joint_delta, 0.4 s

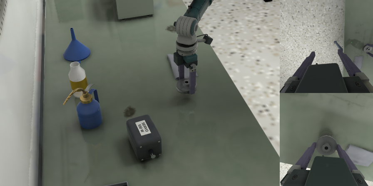R joints -16 4 39 88 13 -77 40, 132 -369 57, 0 0 -100, -98 -18 0, 70. L joints 67 8 -85 108 69 -98 97, 242 -13 294, 0 0 -100, 0 -100 0, 80. Torso joints 792. Camera 1156 -660 897, -77 9 -63, 18 98 -7

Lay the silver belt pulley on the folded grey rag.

R363403580603551541515490
